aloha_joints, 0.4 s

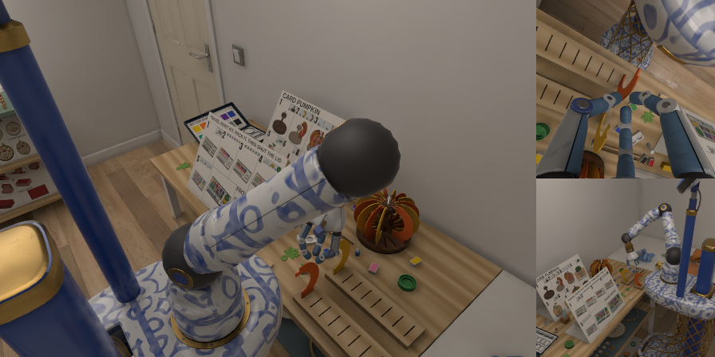R joints 56 47 69 126 -43 66 -48, 338 -4 151, -34 0 -94, -1 100 0, 14, tips 0 -15 147, 13 7 147, -13 8 146. Torso joints 591. Base. Camera -58 -426 821, 44 67 -60, 80 -59 -6
[0.970, 0.814, 1.198, 2.197, -0.743, 1.149, -0.843, 0.10, 0.000, -0.015, 0.147, 0.013, 0.007, 0.147, -0.013, 0.008, 0.146, 0.591, 0.000, 0.000, 0.000]

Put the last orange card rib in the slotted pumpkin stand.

[0.898, 0.870, 1.106, 2.198, -0.808, 1.083, -0.795, 0.13, 0.000, -0.018, 0.147, 0.015, 0.008, 0.147, -0.015, 0.009, 0.146, 0.591, 0.000, 0.000, 0.000]
